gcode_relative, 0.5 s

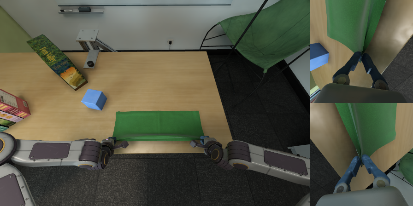R 333 -250 778, 53 0 -85, 85 1 53, 2. L 328 213 778, 52 2 -85, -85 0 -52, 2. Base. Head 0 63. Camera 223 0 1416, 45 0 -89, 0 -100 0

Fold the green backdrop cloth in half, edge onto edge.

T1 G91 G1 X-21.9 Y-0.3 Z-9.7 A-0.1 B-0.1 C-0.1 S17.4
T2 G91 G1 X-20.9 Y0.0 Z-9.5 A-0.1 B-0.1 C0.0 S16.7
